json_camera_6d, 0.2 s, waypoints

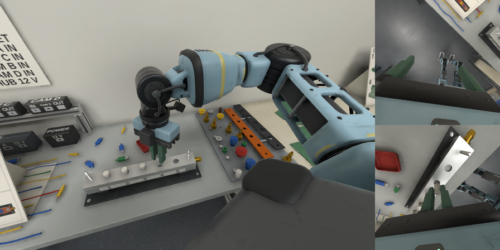R -84 92 421, -5 83 55, 88 30 -36, 16. L -399 153 50, 0 77 64, 77 -41 49, 110. Base. Head -40 40. Camera 441, 0 -77 -64
{"right": {"position": [-0.084, 0.092, 0.421], "rotation": [0.464, -0.469, 0.752, 0.884, 0.297, -0.360], "gripper": 0.016}, "left": {"position": [-0.399, 0.153, 0.050], "rotation": [-0.642, -0.493, 0.587, 0.766, -0.414, 0.492], "gripper": 0.110}, "base": [0.000, 0.000, 0.000], "head": [-0.696, 0.698]}

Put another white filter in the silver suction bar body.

{"right": {"position": [-0.084, 0.093, 0.422], "rotation": [0.464, -0.470, 0.751, 0.884, 0.297, -0.360], "gripper": 0.009}, "left": {"position": [-0.399, 0.153, 0.050], "rotation": [-0.642, -0.493, 0.587, 0.766, -0.414, 0.491], "gripper": 0.110}, "base": [0.000, 0.000, 0.000], "head": [-0.695, 0.698]}
